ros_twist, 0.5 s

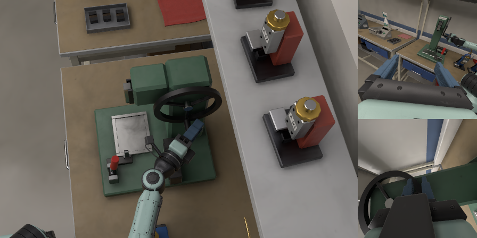R 195 -719 1100, 70 -71 -5, 0 7 -100, 24. L 247 61 1159, 38 -90 -20, -92 -39 2, 94. Camera -361 -520 2413, 41 -10 -91, -17 -98 3

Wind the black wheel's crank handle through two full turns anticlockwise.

right_twist: {linear: {x: -0.001, y: -0.133, z: 0.065}, angular: {x: 0.01, y: 0.00, z: 0.01}}
right_gripper: {position: 0.023}
left_twist: {linear: {x: 0.000, y: 0.000, z: 0.000}, angular: {x: 0.00, y: 0.00, z: 0.00}}
left_gripper: {position: 0.094}
